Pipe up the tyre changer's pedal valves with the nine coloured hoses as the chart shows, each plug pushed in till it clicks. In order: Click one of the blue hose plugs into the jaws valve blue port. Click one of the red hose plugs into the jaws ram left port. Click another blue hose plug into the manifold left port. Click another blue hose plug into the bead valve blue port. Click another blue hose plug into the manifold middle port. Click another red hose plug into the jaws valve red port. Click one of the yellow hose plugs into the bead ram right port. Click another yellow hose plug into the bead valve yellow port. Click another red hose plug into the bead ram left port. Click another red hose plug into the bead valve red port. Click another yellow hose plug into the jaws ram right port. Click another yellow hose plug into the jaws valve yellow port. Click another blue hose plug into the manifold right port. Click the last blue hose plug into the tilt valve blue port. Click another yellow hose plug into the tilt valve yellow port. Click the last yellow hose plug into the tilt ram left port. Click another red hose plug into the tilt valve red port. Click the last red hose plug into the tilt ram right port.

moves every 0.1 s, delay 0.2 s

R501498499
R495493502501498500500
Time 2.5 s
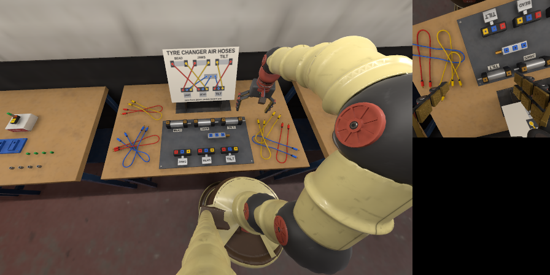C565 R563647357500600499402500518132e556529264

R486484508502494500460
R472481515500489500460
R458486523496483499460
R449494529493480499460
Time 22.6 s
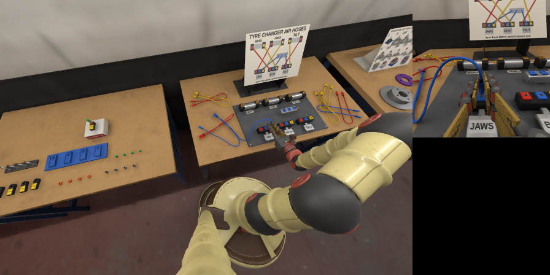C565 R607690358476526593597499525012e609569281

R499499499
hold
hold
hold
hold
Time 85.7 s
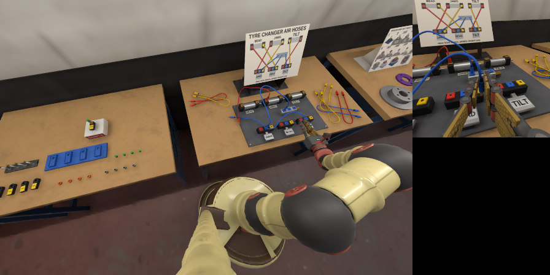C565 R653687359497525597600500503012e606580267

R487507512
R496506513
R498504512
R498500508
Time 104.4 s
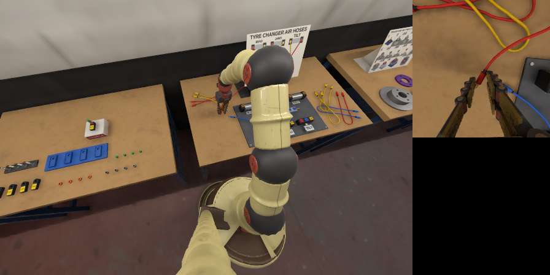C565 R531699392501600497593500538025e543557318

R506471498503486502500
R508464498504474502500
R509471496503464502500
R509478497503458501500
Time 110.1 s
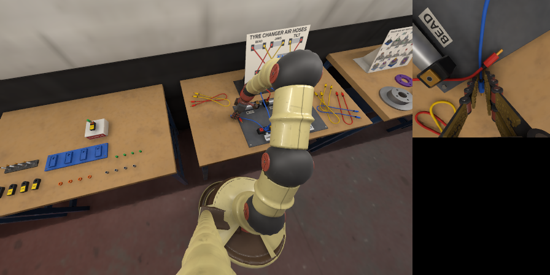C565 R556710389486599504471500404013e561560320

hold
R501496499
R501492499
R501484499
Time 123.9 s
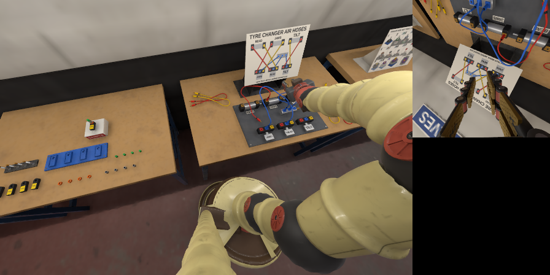C565 R608629384521555581413548490025e562525255

R478501498499519524500
R485503499499514518500
R487504499499513515500
R487504499499513514500
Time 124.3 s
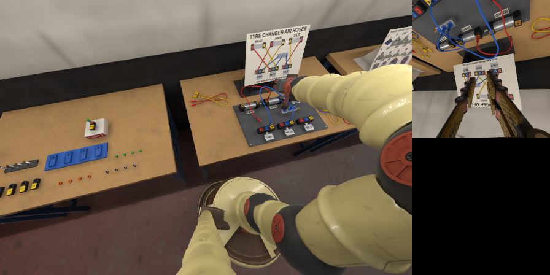C565 R598630384522565573403508522025e558524252

R482510498498518519500
R476519497495526526500
R474531497492532531500
R475539499490534531500
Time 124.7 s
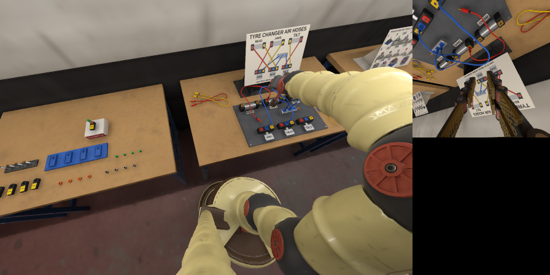C565 R592633384521572566411486544025e557527251

R478546498488535529500
R479547497487536527500
R481549496486537525500
R482549496486537524500
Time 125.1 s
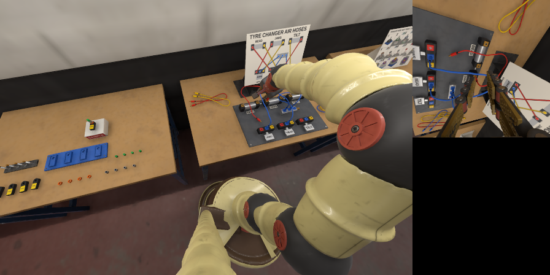C565 R582650383515588545453467582025e558531263

R486550496485538522500
R489550496483539520500
R503547497484536516500
R522542497488530512500
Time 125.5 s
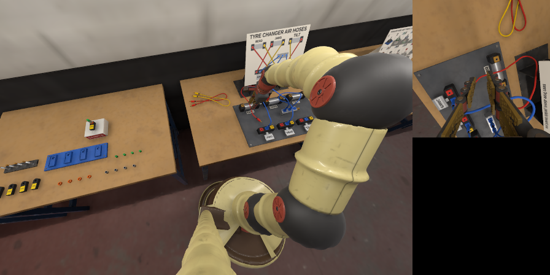C565 R575671382503598519511480597025e561538283

R540531496493523507500
R550519495497517503500
R549508496500512501500
R541503497501508500500
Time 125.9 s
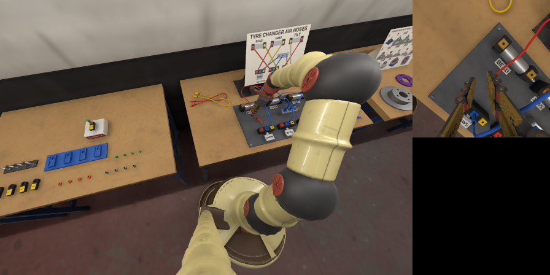C565 R582686380493600504547499588025e569548298

R527501498501505499500
R513500499
R502499499500500499500
hold
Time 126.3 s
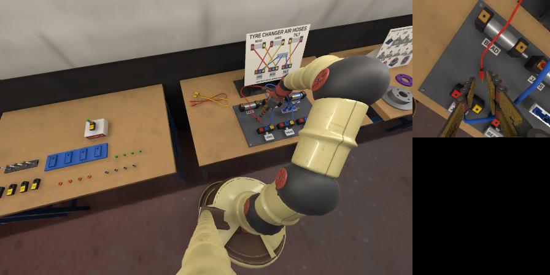C565 R598689380492600505559500581025e576551301

hold
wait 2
R501499499
R502499499
hold
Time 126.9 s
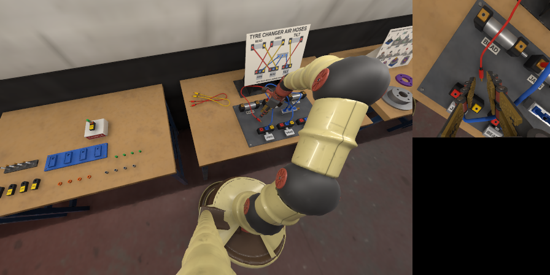C565 R598689380493600505559500581025e577551301

hold
hold
R496511501
R492523503
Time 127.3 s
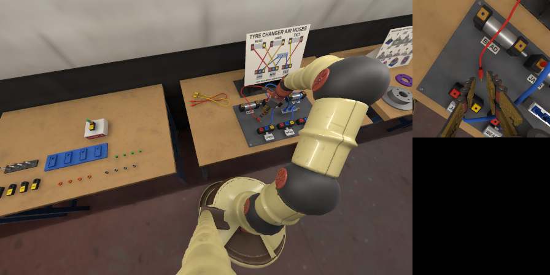C565 R599689380493600505559500581025e577551301

R489533505
R491530506501501500500
R494525503
R498519500
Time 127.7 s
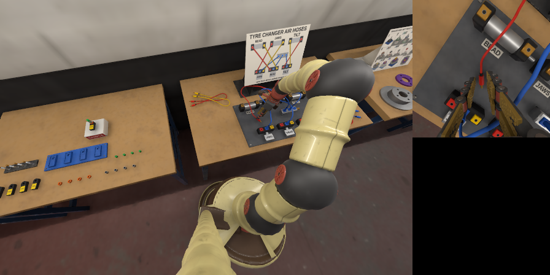C565 R596699382493600505559500581025e577556305

R500514498
R500510499
R500505499
hold
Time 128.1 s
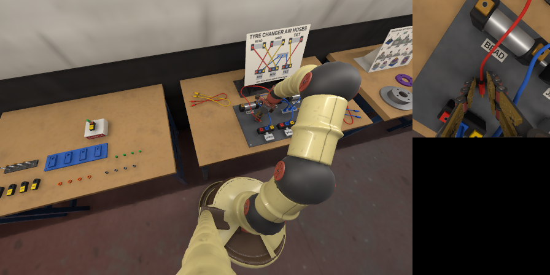C565 R595707382493600506559500580025e578561309

hold
hold
R500500499500500501475
hold
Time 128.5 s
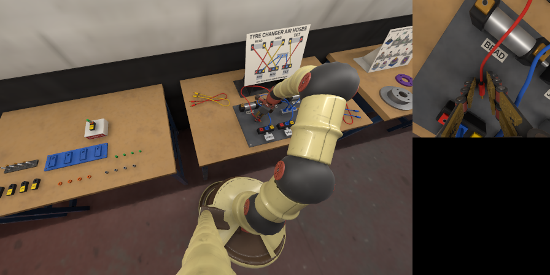C565 R595707383493600506559499580025e578561310

hold
hold
hold
hold
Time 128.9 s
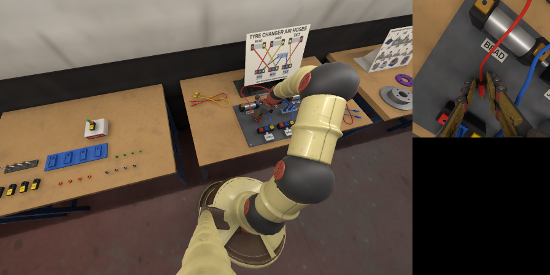C565 R595707383493600506560499580025e578561310

hold
hold
hold
hold
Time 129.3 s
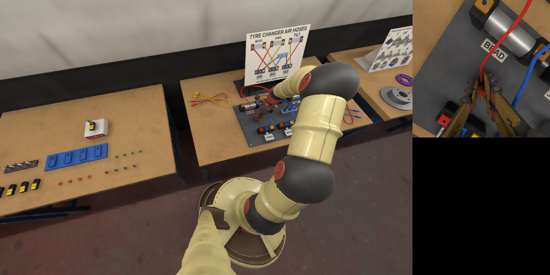C565 R595708383493600506559499580012e578561310

hold
R500496499
R500492499
R501484499
R502477498
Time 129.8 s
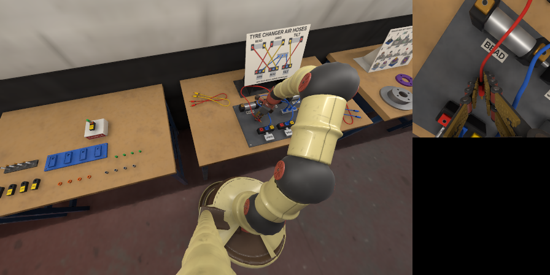C565 R595708382493600506559500580012e578561310

R503470497
R505467495
R507467494
R508470494
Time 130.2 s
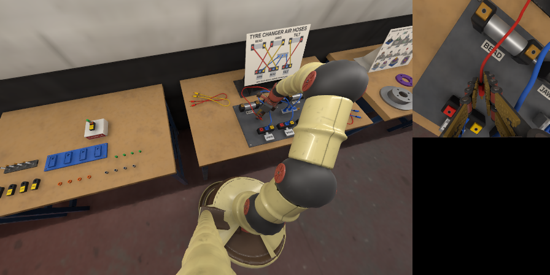C565 R595701382493600506560499580012e577557306

R505481495
R502492497
R500499499
hold
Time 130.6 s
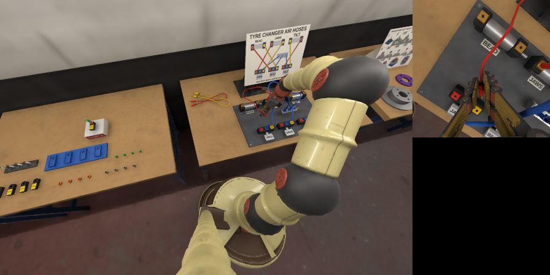C565 R598689380492600506560499580012e576551301

hold
hold
hold
hold
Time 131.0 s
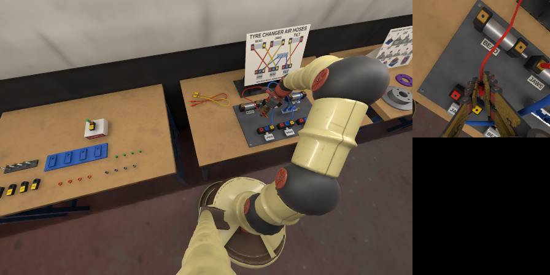C565 R598689380492600506559500580012e576551301

R493484494501501502500
R485471489504503505500
R477467484511508512500
R473475479516513519500
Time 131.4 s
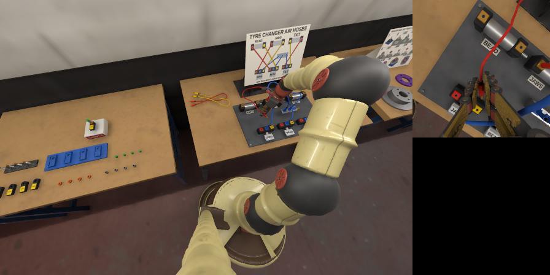C565 R597688379492599506560500580012e576550299

R477483477520515522500
R484487476521515522500
R495489473523516521500
R505489471525517520500
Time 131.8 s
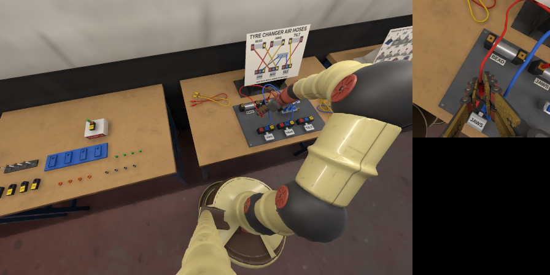C565 R588678374477594524569499572012e574542283

R515489468527517518500
R523489468528517516500
R527490469528517513500
R526493472528516512500
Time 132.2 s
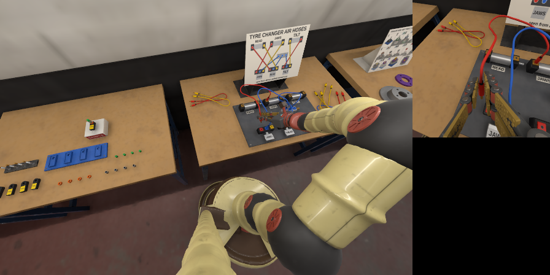C565 R588673362462568562585500552012e575544267

R523498477526515509500
R520505483522513507500
R514513491514509504500
R508521499507504502500
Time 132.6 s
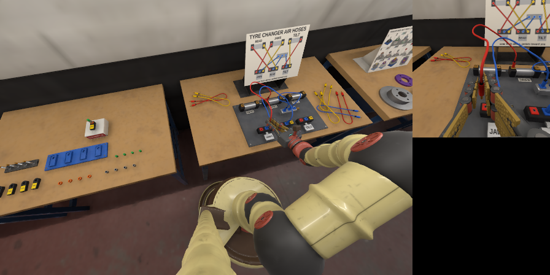C565 R598671352470534589595499532012e582554261

R503517502
hold
hold
hold
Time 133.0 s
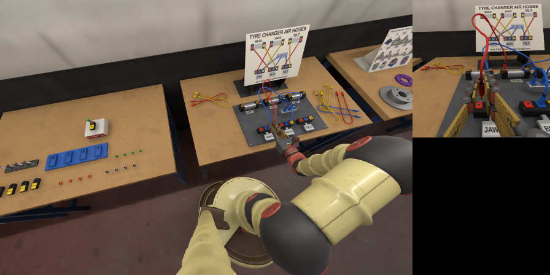C565 R601678350476520595597499525012e590565265

hold
hold
hold
R500499500
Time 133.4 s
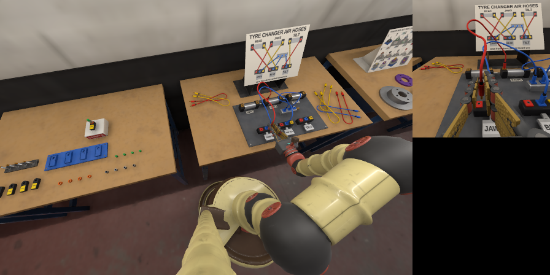C565 R602678350476521595597499525012e590565265

R499498500
R499498500
hold
hold
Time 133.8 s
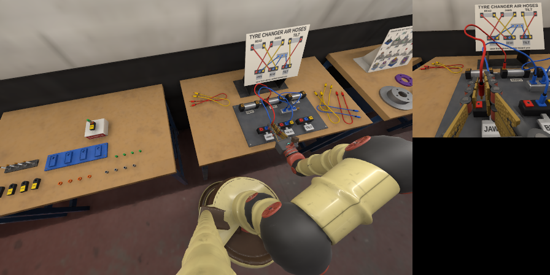C565 R602678350476521595597499525012e590565265

hold
hold
R496511500
R492523501
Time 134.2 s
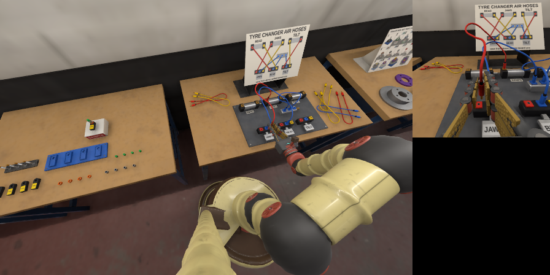C565 R601678351476521595597499525012e590565265

R491528503
R494523505
R495516508
R495510511
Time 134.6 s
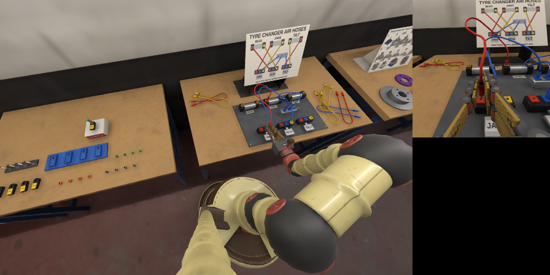C565 R599685352476520595597499525012e594571269

R496505512
R496503511
R497501507
R498500503
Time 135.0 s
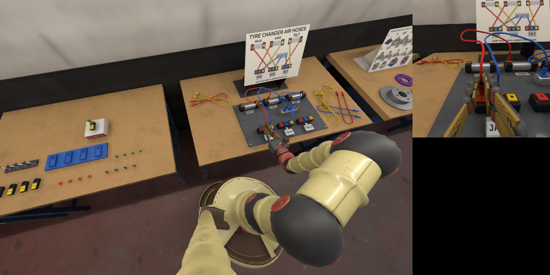C565 R598691356476521595597499525012e595575273

hold
hold
hold
hold
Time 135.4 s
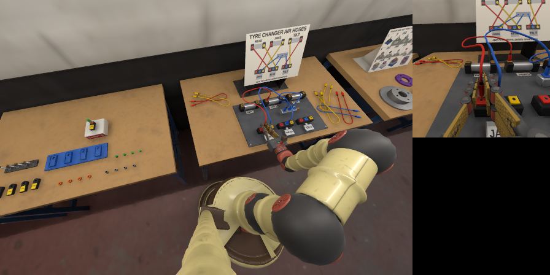C565 R597692358476521595597499525012e594576274

hold
R499499499
hold
hold
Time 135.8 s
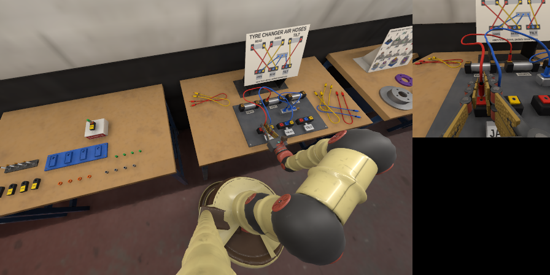C565 R597692358476521595597499525012e594576274

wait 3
R499499499
R499500499
R499501499
R499503499
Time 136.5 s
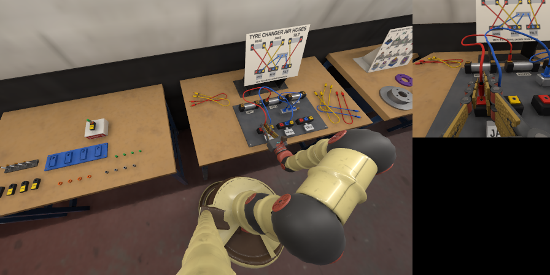C565 R597692358476521595597498525012e594576275

R499504499
R499505499
hold
hold
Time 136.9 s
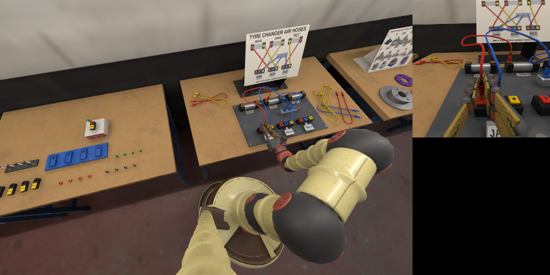C565 R597692359476520595597498525012e595577276

hold
R499500499
R499497498
R498496499
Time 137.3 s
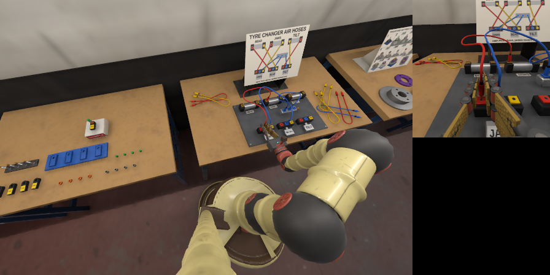C565 R598692359476520595597498525012e595577276

R498496500
R498498501
R499500500
R500502499
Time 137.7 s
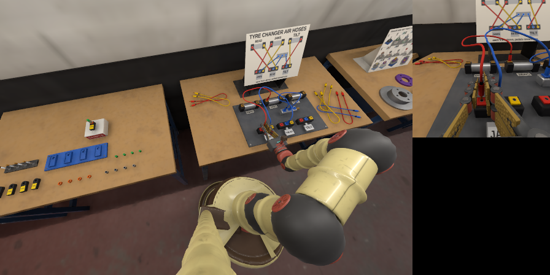C565 R597691358476521595597499525012e594576275

R500502499
hold
hold
R499499499
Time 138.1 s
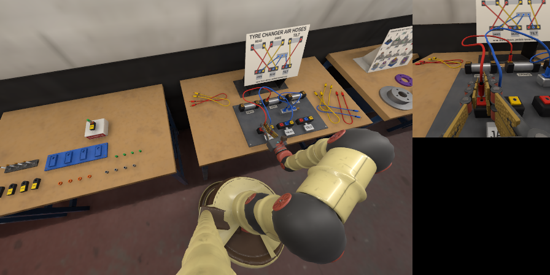C565 R597692359476520595597499525012e595577275

R499496499
R501496498
R502496498
R502499498
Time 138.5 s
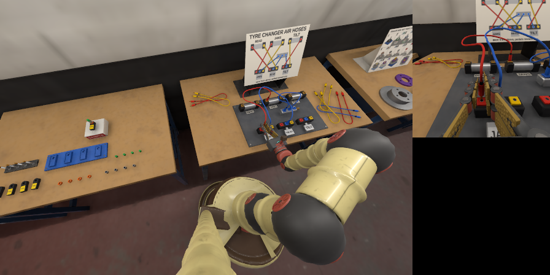C565 R597692359476521595597499525012e594576275

R501500500
R500502500
R499502499
hold
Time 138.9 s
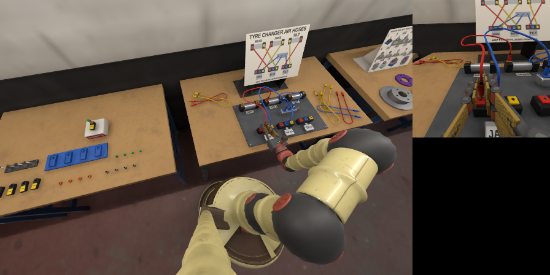C565 R598692358476521595597499525012e595576275

hold
R499498499
R499496498
R497496497
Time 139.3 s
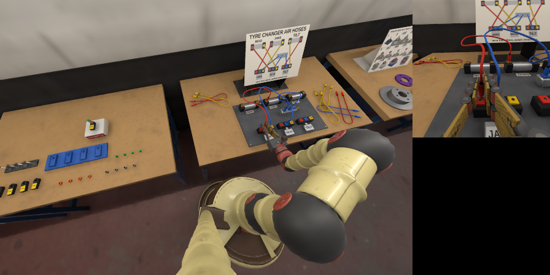C565 R598692359476520595597498525012e595577275

R495497496
hold
R498500499
R499502499
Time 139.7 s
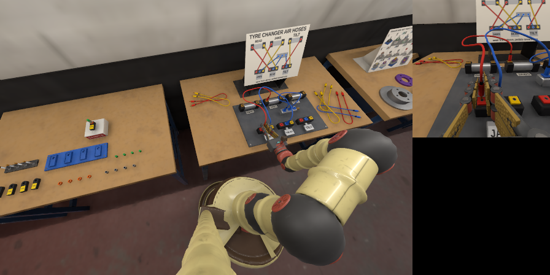C565 R597691358476521595597499525012e594576274

R499503499
hold
hold
R499498499
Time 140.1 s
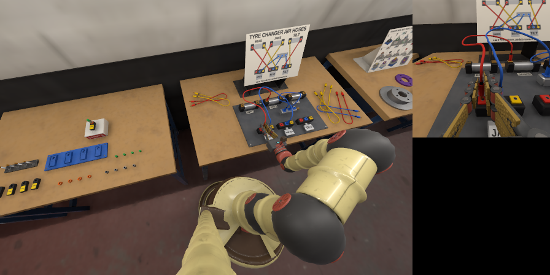C565 R597692358476520595597499525011e595577275

R500496498
R501496498
R502497498
R502499498
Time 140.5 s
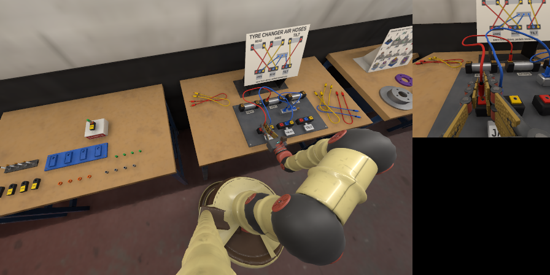C565 R597692357476521595597499525012e594576274

R501500499
R500501499
R499502499
hold
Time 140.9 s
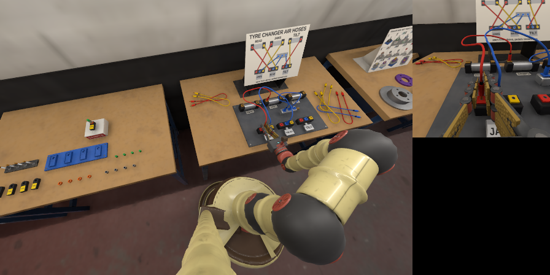C565 R597692357476521595597499525012e595576274

hold
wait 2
R499500498
R499501498
hold
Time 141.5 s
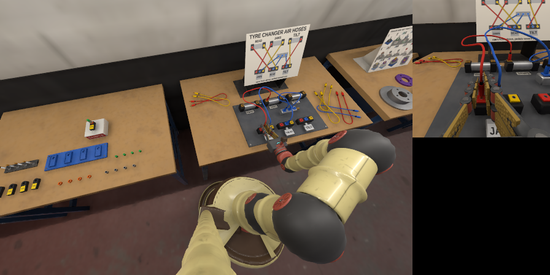C565 R597693357476521595597498525011e595577275

hold
hold
R499504499
R499507498
R499510498
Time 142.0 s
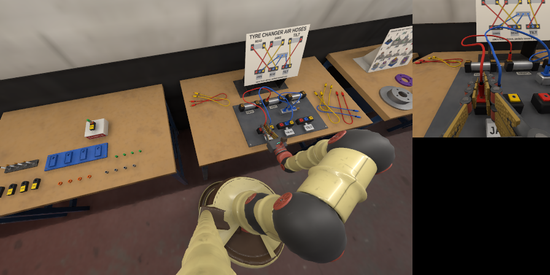C565 R597693357476520595597498525011e595577275

R499510499
R499508499
hold
hold
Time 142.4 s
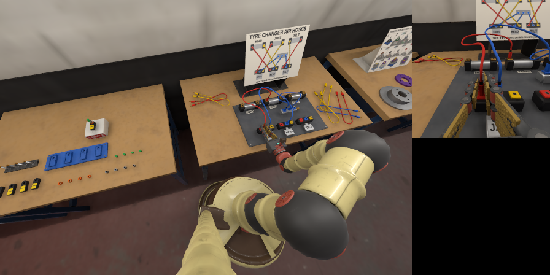C565 R597695358476519595597498525011e597580277

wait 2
R499502499
R499499498
R499498498
R499497498
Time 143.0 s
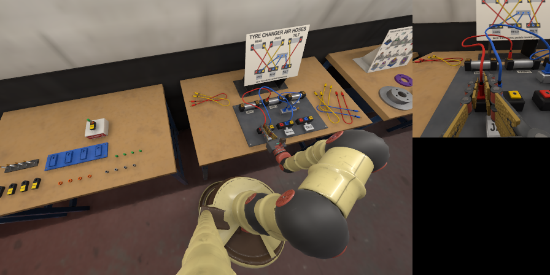C565 R598695358476520595597498525011e597580277

hold
hold
hold
R499498499500500500514
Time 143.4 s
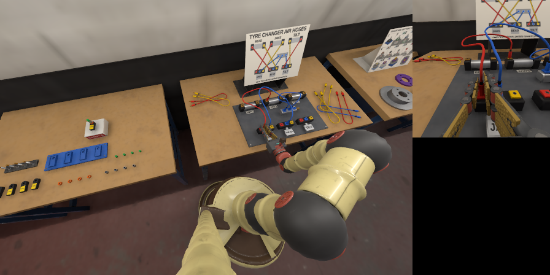C565 R597695357476521595597498524011e596579275

R499498499500500500509
hold
Re495504495
R500499499
hold
R500499498
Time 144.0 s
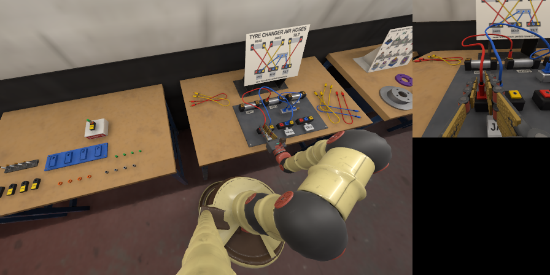C565 R597695357476521595597499524020e596579275

R501497493e499500495
R502493486e498497489
R502481481501501499500
R500466481502502497504
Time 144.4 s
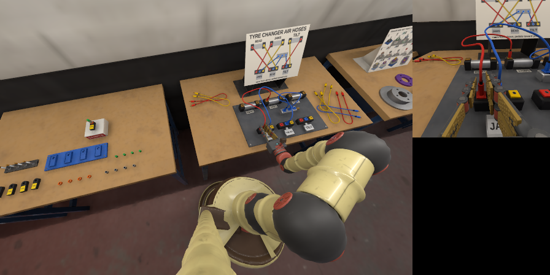C565 R598695356476521595597498524021e595579274

R493450486504499493500
R485439493506494488500
R478434503509486481500
R472435511511480475500
